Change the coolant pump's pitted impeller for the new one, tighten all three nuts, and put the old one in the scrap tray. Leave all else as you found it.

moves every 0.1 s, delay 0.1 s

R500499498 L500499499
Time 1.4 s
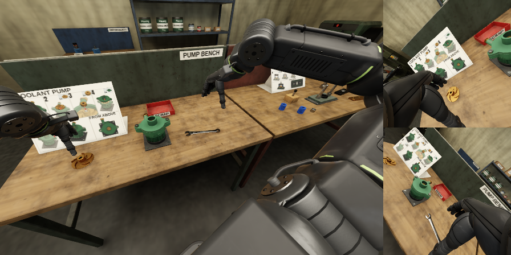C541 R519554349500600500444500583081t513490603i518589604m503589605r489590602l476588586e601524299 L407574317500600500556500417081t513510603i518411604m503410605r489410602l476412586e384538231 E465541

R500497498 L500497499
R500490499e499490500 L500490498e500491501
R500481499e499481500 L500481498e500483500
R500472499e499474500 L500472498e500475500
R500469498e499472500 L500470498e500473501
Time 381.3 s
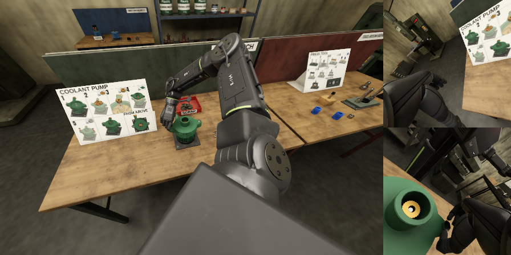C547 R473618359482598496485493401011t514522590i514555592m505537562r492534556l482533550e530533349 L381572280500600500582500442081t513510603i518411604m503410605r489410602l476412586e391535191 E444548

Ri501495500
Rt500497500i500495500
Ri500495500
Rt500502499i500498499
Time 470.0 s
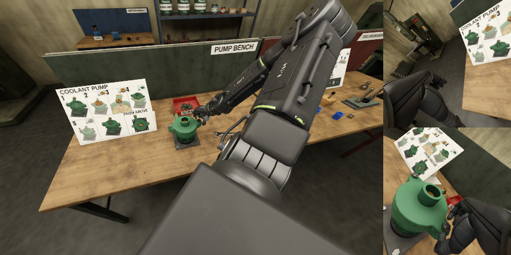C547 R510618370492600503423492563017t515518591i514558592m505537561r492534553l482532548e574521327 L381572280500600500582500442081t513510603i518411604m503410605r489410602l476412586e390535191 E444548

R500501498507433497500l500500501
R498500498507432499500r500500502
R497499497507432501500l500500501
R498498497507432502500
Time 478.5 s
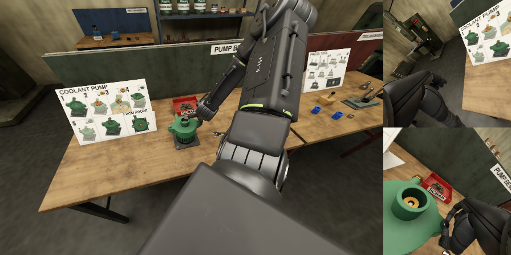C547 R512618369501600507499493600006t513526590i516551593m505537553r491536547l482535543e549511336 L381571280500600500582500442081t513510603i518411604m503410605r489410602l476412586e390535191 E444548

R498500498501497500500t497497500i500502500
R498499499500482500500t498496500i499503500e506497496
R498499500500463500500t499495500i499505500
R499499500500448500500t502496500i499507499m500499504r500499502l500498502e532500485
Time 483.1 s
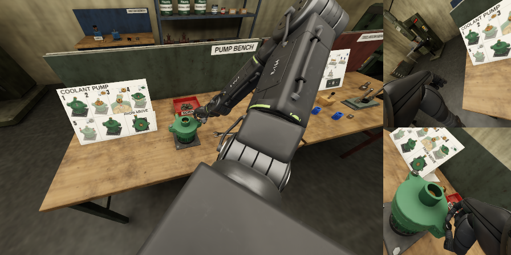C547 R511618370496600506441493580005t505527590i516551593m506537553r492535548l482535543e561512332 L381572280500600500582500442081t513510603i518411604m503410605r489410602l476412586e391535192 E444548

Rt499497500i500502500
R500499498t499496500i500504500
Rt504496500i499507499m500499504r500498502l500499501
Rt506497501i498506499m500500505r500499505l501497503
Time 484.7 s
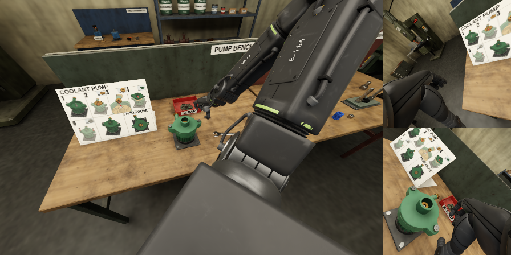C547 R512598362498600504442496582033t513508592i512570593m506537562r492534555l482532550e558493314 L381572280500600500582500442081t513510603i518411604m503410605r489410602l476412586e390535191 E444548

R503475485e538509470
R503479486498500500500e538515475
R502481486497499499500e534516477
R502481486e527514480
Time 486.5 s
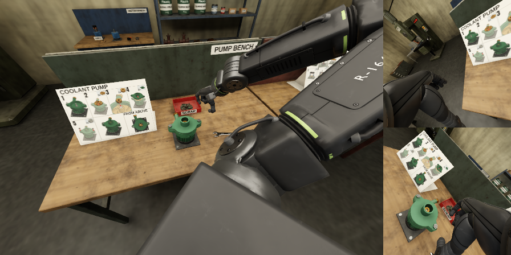C547 R514582353500600500442500582033t513508592i512570593m506537562r492534555l482532550e578499295 L381572280500600500582500442081t513510603i518411604m503410605r489410602l476412586e390535191 E444548

done
